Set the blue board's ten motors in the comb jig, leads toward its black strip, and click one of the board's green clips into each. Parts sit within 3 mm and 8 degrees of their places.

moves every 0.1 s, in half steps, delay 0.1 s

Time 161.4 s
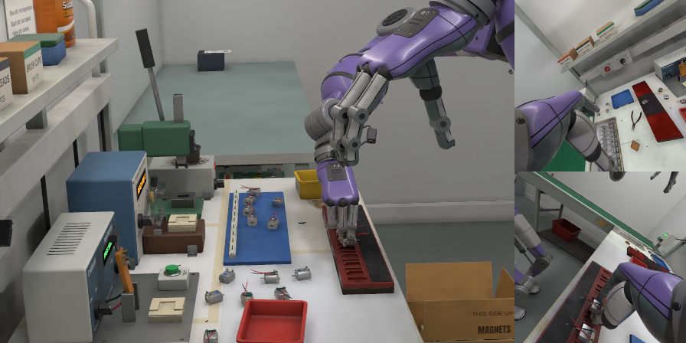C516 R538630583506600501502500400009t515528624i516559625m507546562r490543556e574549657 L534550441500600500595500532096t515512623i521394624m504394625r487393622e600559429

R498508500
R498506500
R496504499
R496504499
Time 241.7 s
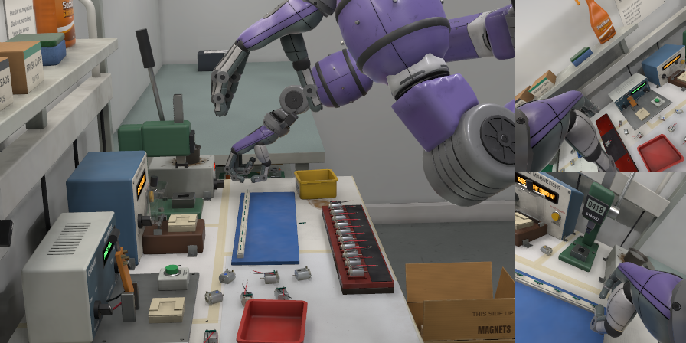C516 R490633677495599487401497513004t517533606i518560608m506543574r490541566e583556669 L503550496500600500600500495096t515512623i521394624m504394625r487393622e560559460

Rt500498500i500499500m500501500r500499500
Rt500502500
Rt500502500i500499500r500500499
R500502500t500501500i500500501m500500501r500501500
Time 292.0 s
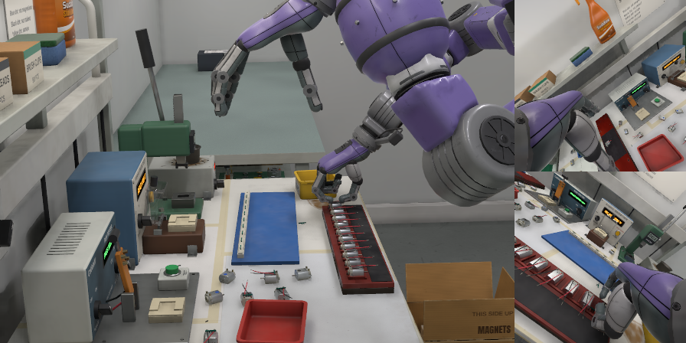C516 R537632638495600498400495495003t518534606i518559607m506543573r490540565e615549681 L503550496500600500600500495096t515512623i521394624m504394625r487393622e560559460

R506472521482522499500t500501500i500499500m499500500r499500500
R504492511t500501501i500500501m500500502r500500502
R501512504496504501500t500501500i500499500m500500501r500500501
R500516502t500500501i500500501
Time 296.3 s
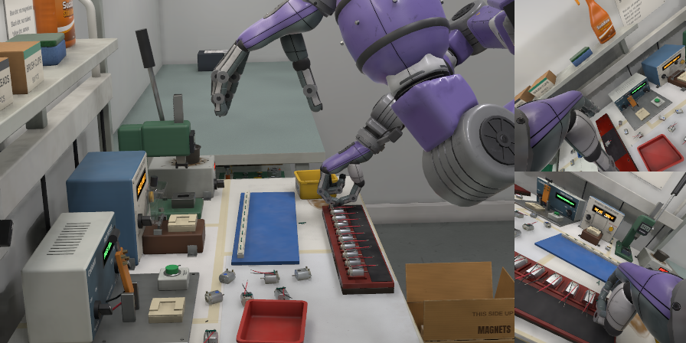C516 R538633637496599487400496504000t518540607i519553608m506543569r490540561e617548682 L503550496500600500600500495096t515512623i521394624m504394625r487393622e560559460

R489470530500506500500
R484470537500508500500
R486472537500508500500
R492490522
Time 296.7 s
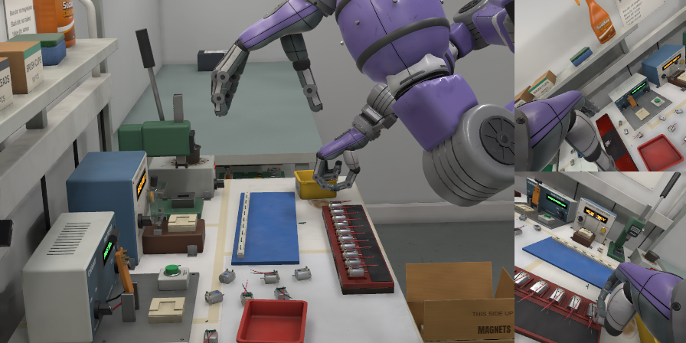C516 R536626644495599487400496509000t518540607i519553608m506543569r490540561e620545682 L503550496500600500600500495096t515512623i521394624m504394625r487393622e560559460

R497508509
R500514500
R500510500
hold
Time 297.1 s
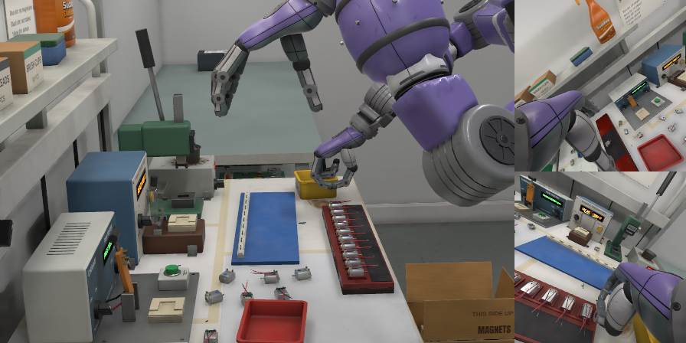C516 R535628645495599487401496510000t518540607i519553608m506543569r490540561e620546682 L503550496500600500600500495096t515512623i521394624m504394625r487393622e560559460

hold
hold
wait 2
R499506492
R497514484
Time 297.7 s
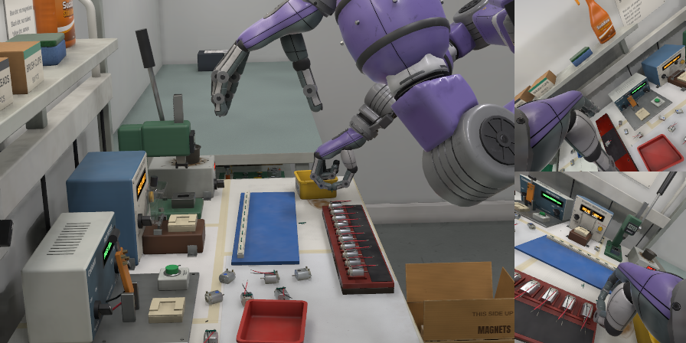C516 R535629644495599487401496510000t518540607i519553608m506543569r490540561e619546682 L503550496500600500600500495096t515512623i521394624m504394625r487393622e560559460

R499518484
R500516490
R501510496
hold
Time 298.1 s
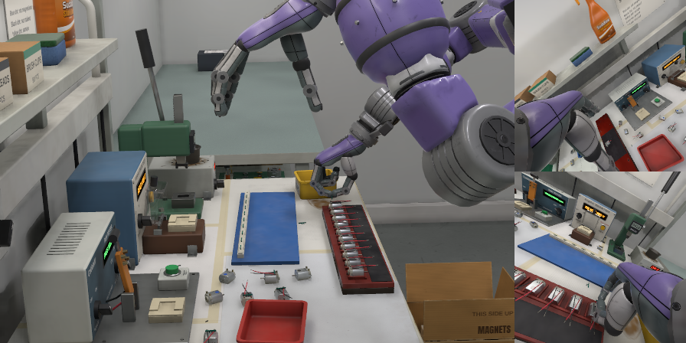C516 R535632642495599487401496510000t518540607i519553608m506543569r490540561e617548682 L503550496500600500600500495096t515512623i521394624m504394625r487393622e560559460

R500500500
hold
R500500500500498498500
R500506500500482498500
R498508500500466500500
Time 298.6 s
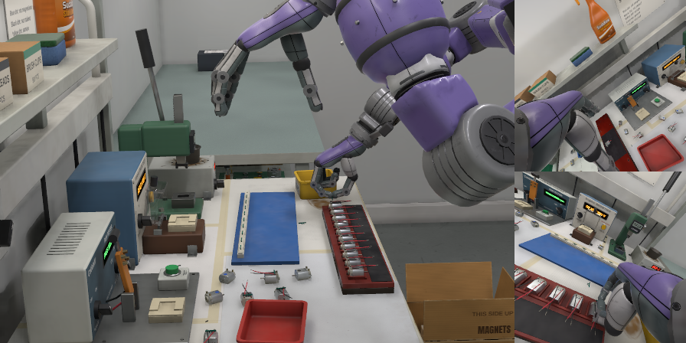C516 R535632642496599487400497505000t518540607i519553608m506543569r490540561e617548682 L503550496500600500600500495096t515512623i521394624m504394625r487393622e560559460

R498508502500472500500
R498506502
hold
hold
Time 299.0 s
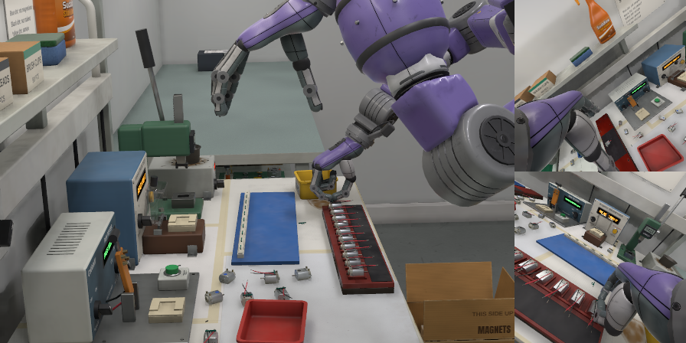C516 R535633642498599487400497492000t518540607i519553608m506543569r490540561e616548682 L503550496500600500600500495096t515512623i521394624m504394625r487393622e560559460

R499502496
R501502494
hold
hold
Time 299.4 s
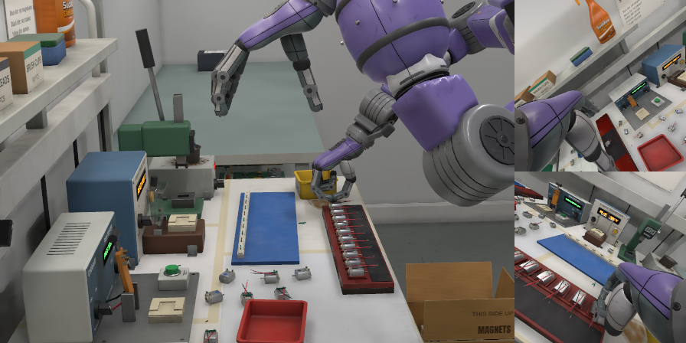C516 R535633641498599487400497493000t518540607i519553608m506543569r490540561e616548682 L503550496500600500600500495096t515512623i521394624m504394625r487393622e560559460

hold
hold
R500498500
R500496500m500501499r500501499
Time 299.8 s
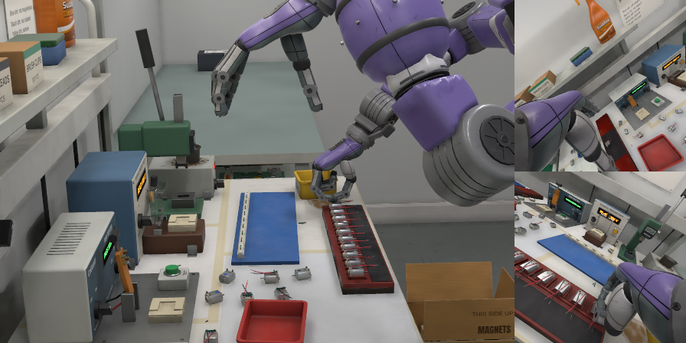C516 R535633641498599487400497493000t518540607i519553608m506543569r490540561e616548682 L503550496500600500600500495096t515512623i521394624m504394625r487393622e560559460

R500496502
R501500504
hold
R500504502
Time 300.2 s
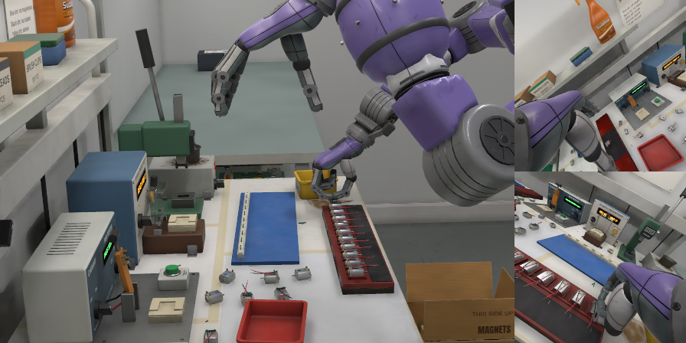C516 R535633642498599487400497493000t518540607i519553608m506544568r490541560e617548682 L503550496500600500600500495096t515512623i521394624m504394625r487393622e560559460

R500504500
hold
hold
R500502498
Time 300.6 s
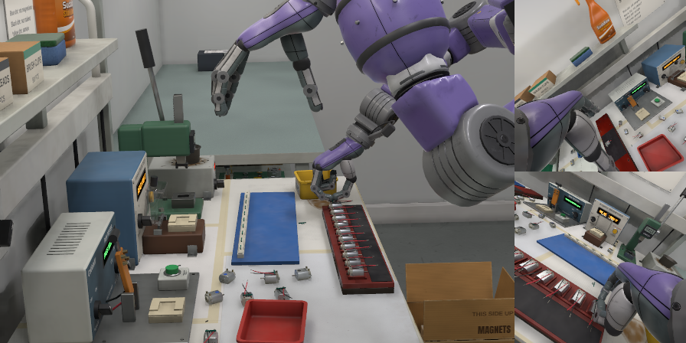C516 R535633642498599487400497493000t518540607i519553608m506544568r490541560e617548682 L503550496500600500600500495096t515512623i521394624m504394625r487393622e560559460

R499502496
hold
hold
R502498498
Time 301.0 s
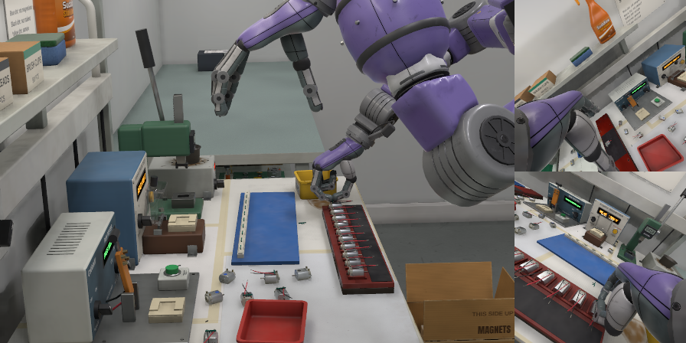C516 R535633641498599487400497493000t518540607i519553608m506544568r490541560e616548682 L503550496500600500600500495096t515512623i521394624m504394625r487393622e560559460

R500496498
R498498500
R497500505
R497502505
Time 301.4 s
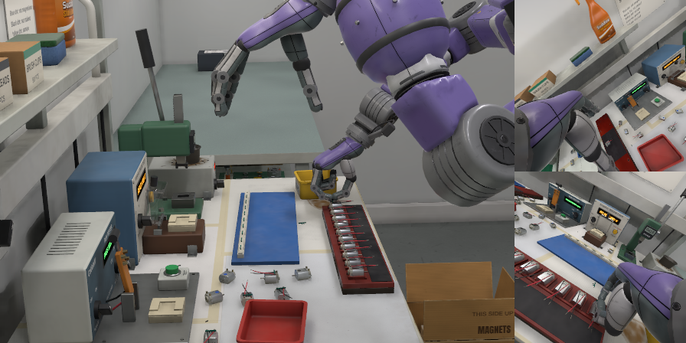C516 R535633641498599487400497493000t518540607i519553608m506544568r490541560e616548682 L503550496500600500600500495096t515512623i521394624m504394625r487393622e560559460

R498504502
hold
hold
R500502498
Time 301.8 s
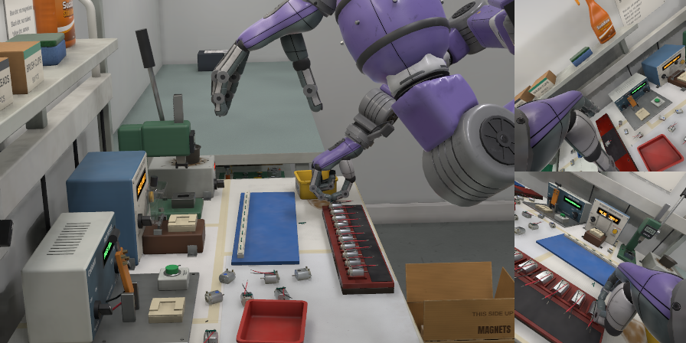C516 R535633642498599487400497493000t518540607i519553608m506544568r490541560e616548682 L503550496500600500600500495096t515512623i521394624m504394625r487393622e560559460

R499502496
hold
hold
hold
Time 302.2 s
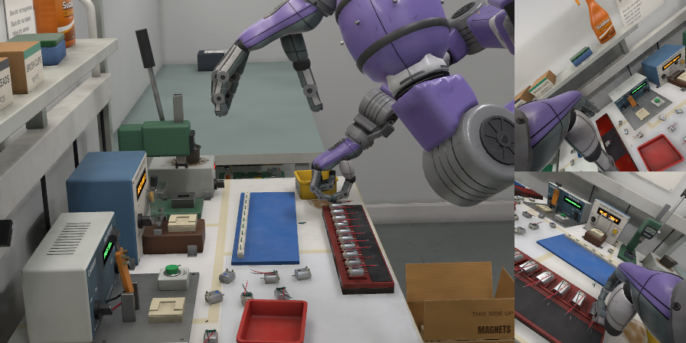C516 R535633641498599487400497493000t518540607i519553608m506544568r490541560e616548682 L503550496500600500600500495096t515512623i521394624m504394625r487393622e560559460

R502498500
R500496500
hold
hold
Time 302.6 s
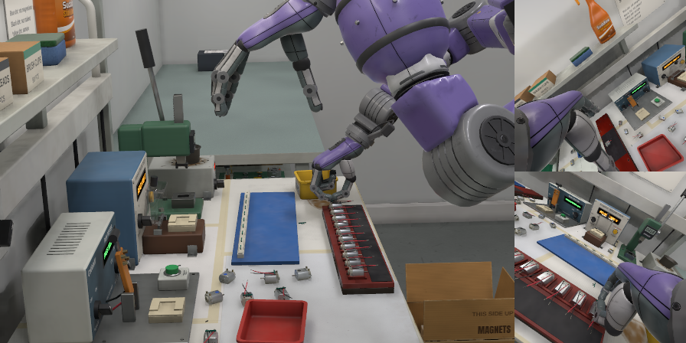C516 R535633641498599487400497493000t518540607i519553608m506544568r490541560e616548682 L503550496500600500600500495096t515512623i521394624m504394625r487393622e560559460

R500500500
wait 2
R500500502500498500500
R501500504500494500500
R501502504
R500504502
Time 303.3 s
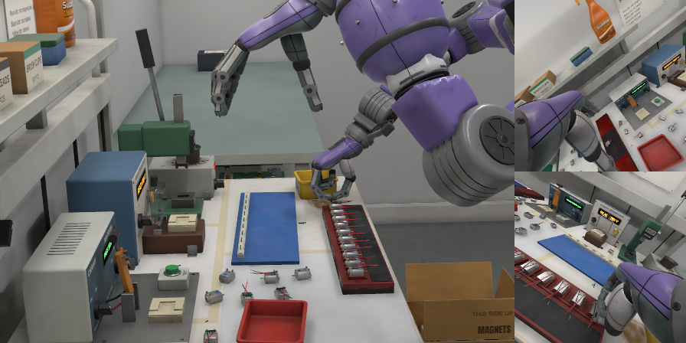C516 R535633642498599487401497490000t518540607i519553608m506544568r490541560e616548682 L503550496500600500600500495096t515512623i521394624m504394625r487393622e560559460

hold
Rt500502499r500500501
hold
hold
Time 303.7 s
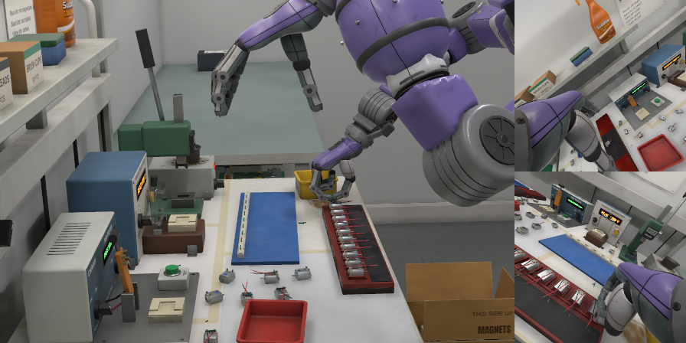C516 R535633642498599487401497490000t518540607i519553608m506544568r490541560e616548682 L503550496500600500600500495096t515512623i521394624m504394625r487393622e560559460

R500502500
R500504500
hold
hold
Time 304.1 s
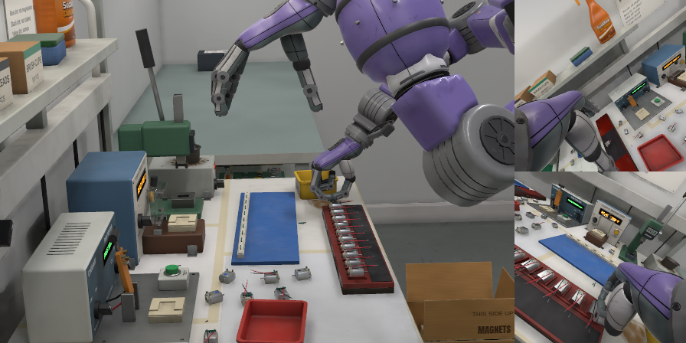C516 R535633642498599487401497490000t517540607i519553608m506544568r490541561e616548682 L503550496500600500600500495096t515512623i521394624m504394625r487393622e560559460

R502504498
R501502496
hold
hold
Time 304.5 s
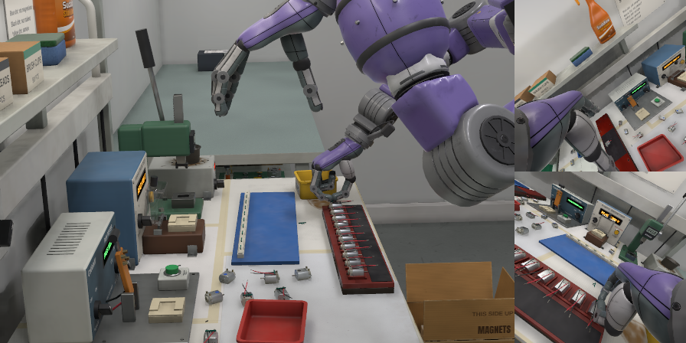C516 R535633641498599487401497490000t517540607i519553608m506544568r490541561e616548682 L503550496500600500600500495096t515512623i521394624m504394625r487393622e560559460

hold
R500500500
R500496500
R502496502
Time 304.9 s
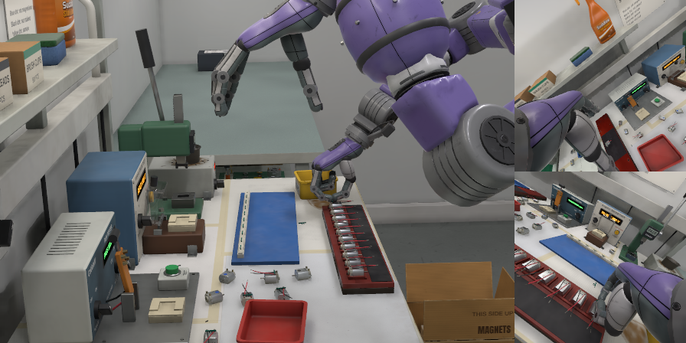C516 R535633641498599487401497490000t517540607i519553608m506544568r490541561e616548682 L503550496500600500600500495096t515512623i521394624m504394625r487393622e560559460

R503498504
R502502502
R500504500
R500504500
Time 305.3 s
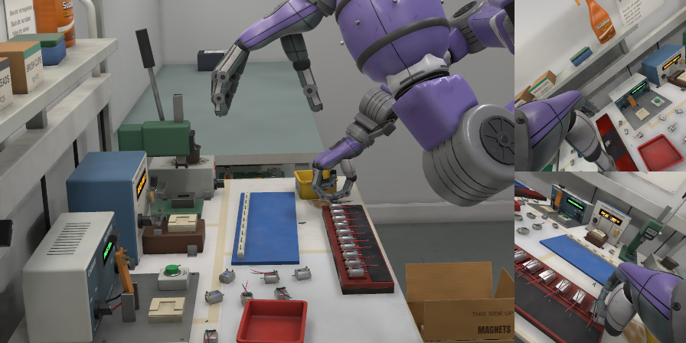C516 R535633642498599487401497490000t517540607i519552608m506544568r490541561e617548682 L503550496500600500600500495096t515512623i521394624m504394625r487393622e560559460

hold
hold
R500502498
R499502496
